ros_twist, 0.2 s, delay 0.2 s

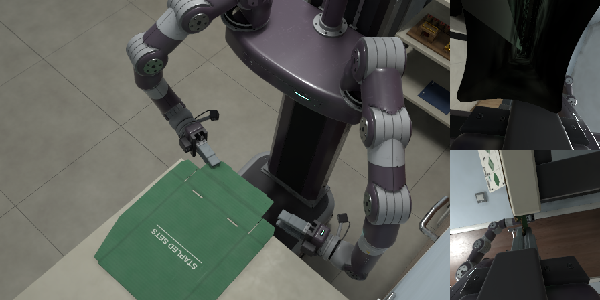R 315 -61 862, 27 96 0, 0 0 -100, 6. L 324 189 864, 13 -99 0, 0 0 100, 28. Base. Camera 964 441 2192, -44 -32 -84, -65 76 5

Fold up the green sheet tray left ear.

right_twist: {linear: {x: -0.055, y: -0.029, z: 0.001}, angular: {x: 0.00, y: 0.00, z: 0.00}}
right_gripper: {position: 0.005}
left_twist: {linear: {x: 0.000, y: 0.000, z: 0.000}, angular: {x: 0.00, y: 0.00, z: 0.00}}
left_gripper: {position: 0.028}
cmd_vel: {linear: {x: 0.000, y: 0.000}, angular: {z: 0.00}}
